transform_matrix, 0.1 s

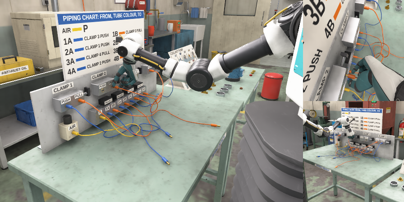R 625 -459 181, 62 23 -75, -42 -71 -57, 9, tips 15 30 124, 15 65 126, 6 43 69, -10 41 62, -21 40 56. Base. Camera 353 537 528, 10 -92 -38, -99 -11 1
matrix: 0.663 -0.415 0.623 0.625 -0.664 -0.710 0.233 -0.459 0.346 -0.569 -0.747 0.181; gripper: 0.009; thumb: 0.015 0.030 0.124; index: 0.015 0.065 0.126; middle: 0.006 0.043 0.069; ring: -0.010 0.041 0.062; little: -0.021 0.040 0.056
base: 0.000 0.000 0.000

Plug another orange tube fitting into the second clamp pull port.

matrix: 0.665 -0.420 0.618 0.625 -0.658 -0.720 0.220 -0.459 0.353 -0.553 -0.755 0.181; thumb: 0.014 0.029 0.124; middle: 0.006 0.043 0.072; ring: -0.010 0.040 0.065; little: -0.021 0.039 0.058
